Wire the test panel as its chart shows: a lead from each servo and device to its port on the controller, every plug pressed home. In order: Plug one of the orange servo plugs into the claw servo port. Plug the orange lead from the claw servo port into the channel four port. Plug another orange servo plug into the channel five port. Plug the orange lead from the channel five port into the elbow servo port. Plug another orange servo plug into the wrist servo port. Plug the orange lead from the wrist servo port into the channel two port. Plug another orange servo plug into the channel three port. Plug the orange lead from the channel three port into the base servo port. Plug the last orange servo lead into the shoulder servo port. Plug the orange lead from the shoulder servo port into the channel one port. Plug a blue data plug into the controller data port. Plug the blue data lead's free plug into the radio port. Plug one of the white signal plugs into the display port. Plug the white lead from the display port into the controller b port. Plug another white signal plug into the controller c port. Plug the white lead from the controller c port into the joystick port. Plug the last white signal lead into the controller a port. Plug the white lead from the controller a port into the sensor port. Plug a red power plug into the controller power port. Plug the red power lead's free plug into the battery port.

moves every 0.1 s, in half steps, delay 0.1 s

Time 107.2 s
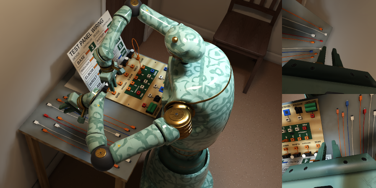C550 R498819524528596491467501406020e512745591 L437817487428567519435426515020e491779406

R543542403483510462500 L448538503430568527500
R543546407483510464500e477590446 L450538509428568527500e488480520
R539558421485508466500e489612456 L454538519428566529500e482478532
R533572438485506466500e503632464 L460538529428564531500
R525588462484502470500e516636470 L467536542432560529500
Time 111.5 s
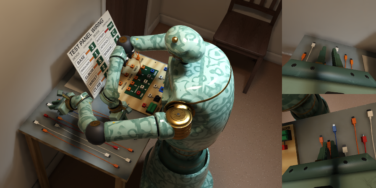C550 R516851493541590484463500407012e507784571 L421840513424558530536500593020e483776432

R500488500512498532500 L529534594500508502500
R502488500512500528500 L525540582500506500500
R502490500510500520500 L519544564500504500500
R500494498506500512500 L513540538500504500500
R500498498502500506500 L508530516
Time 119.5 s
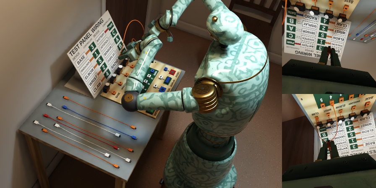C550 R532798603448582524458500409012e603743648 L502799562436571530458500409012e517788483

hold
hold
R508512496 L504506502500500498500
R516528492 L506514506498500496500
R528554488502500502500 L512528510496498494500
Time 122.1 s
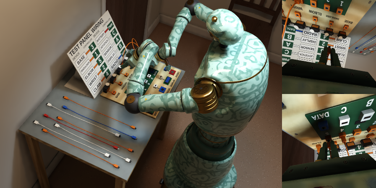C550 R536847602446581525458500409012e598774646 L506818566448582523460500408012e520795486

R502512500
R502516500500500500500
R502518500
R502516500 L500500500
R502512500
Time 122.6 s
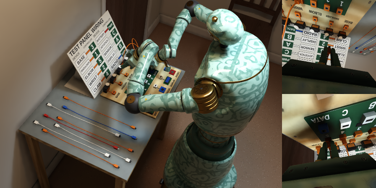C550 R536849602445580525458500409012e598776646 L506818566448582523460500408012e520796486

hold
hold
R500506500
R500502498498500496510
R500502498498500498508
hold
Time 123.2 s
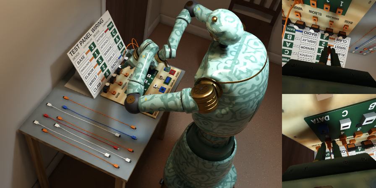C550 R536850601446580525458500409022e597776645 L506819566448582523460500408012e520796486

hold
R500496498
R506488496
R514474494
R526448492500500496500e506462510
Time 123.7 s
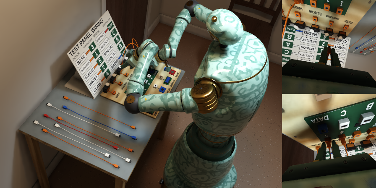C550 R537848601446580525458500409020e597775646 L506819566448582523460500408012e520796486

R534424493496500492500e510442512
R534404497494500488500e520424518
R532392504492500482500
R530386510492500480500 L502500502
R532388514492502482500 L508502508
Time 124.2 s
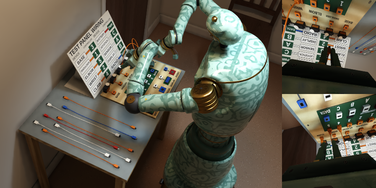C550 R545825601454586521458500409020e602760650 L506819566448582523460500408012e520796486

R536398531494502484500 L520506528
R537412549496500488500 L531514550
R535432563 L539526567
R531448566 L541542573
R523466550500502498500 L525564558
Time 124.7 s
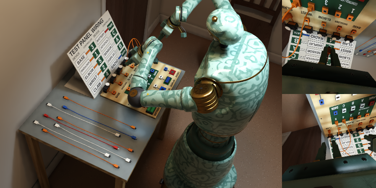C550 R554802612462591517458500409020e621745655 L513823578448582523460500408012e524797496

R516480530 L507584538
R506492512 L494588518
R502496504 L492582508
L496558502
L500534500
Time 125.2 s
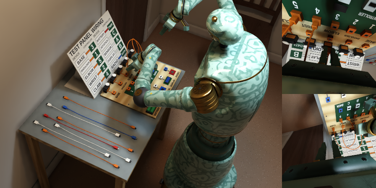C550 R557799617463591517458500409020e630746657 L514844585448582523460500408012e530804502

L500516498
hold
hold
hold
hold
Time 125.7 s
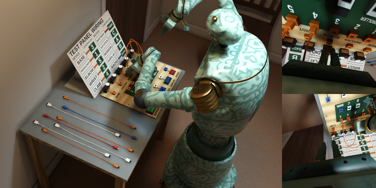C550 R557799617463591517458500409020e630746657 L514847585448582523460500408012e531805501

hold
L500508500
L500516502
L500516502
L500510500
L500508500
L500508498e496496500
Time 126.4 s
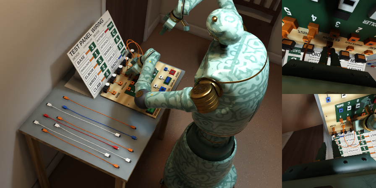C550 R557799617463591517458500409020e630746657 L514850586448582523460500408012e532806502

L500512498
L500516498
L500518498
L500518498
L500512498
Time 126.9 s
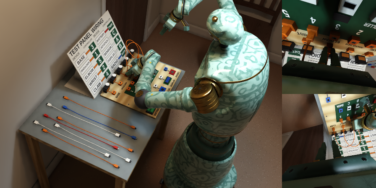C550 R557799617463591517458500409020e630746657 L514852586447581523460500408012e532806501

hold
hold
hold
L500508498
L498502498498500498510
L498502498498500498508
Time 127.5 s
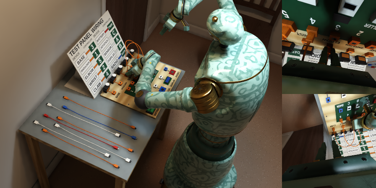C550 R557799617463591517458500409020e630746657 L514852586447581524460501408012e532806501

hold
hold
L504496498
L508488496
L514474494
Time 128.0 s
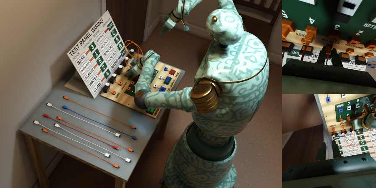C550 R557799617463591517458500409020e630746657 L513853586447582523460500408020e532806501

L522448490500500502500
L524422488502500504500e490486500
L522400490502502506500e486476506
L516386492502500506500e488472514
L512378494502500508500e488466520
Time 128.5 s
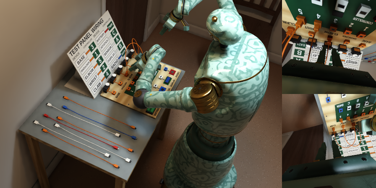C550 R557799617463591517458500409020e630746657 L518837583446580525459500409020e530804501

L510378496504500508500e488460524
L508382496504502508500e486450526
L508392496502502508500e472420520
L506418496502500506500e468410510
L504448498502498504500e476424502
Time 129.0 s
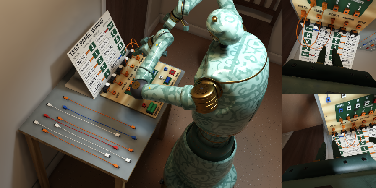C550 R557799617463591517458500409020e630746657 L521806582441576528457500410020e525791506

L500474498e488456500
L500490498
hold
hold
hold
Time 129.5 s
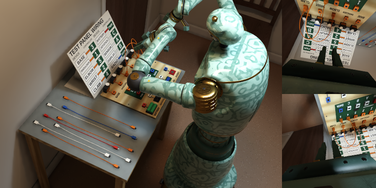C550 R557799617463591517458500409020e630745657 L521799582439574528458500409020e522780506

B502502505
B506507514
B511513524
R496500496 B515517532
B518521539
B520523544
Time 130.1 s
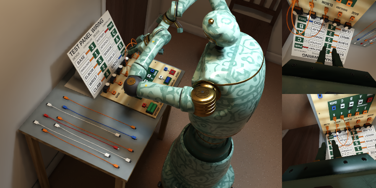C550 R545799609462591515464500407020e615745654 L511799571438574524464500407020e517780496

B521525547
B520525546
B520524545
B517520539
B514517532
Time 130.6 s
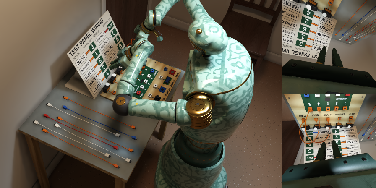C550 R516799585460591508480500402020e578745640 L489799542435574514480501402020e507780468

B510512522
B506506513
hold
hold
hold
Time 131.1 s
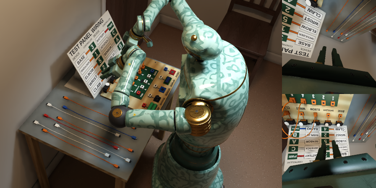C550 R505799573460591506487500401020e563745633 L481799528434574509487501401020e505780456

hold
hold
hold
R504504488500502494500 L492504490492510502500e496496484
R508512470498504488500 L480510476482522504500e495496466
